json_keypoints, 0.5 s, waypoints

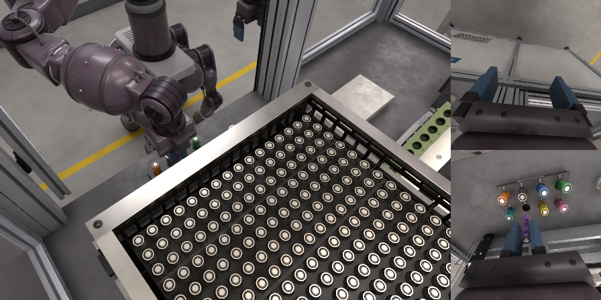R 774 -357 132, 0 1 -100, 0 100 1, 17. L 517 120 109, 0 0 -100, 0 100 0, 94. Camera 1160 -542 744, -43 37 -82, 64 77 2
{"right": {"points": [774.6, -358.4, 252.4, 774.2, -376.0, 132.2, 774.2, -338.9, 132.5]}, "left": {"points": [516.7, 119.9, 228.7, 516.5, 176.7, 108.6, 516.5, 62.7, 108.8]}}

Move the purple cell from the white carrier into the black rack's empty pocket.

{"right": {"points": [773.4, -357.8, 206.1, 773.0, -366.9, 86.0, 773.0, -346.8, 86.2]}}
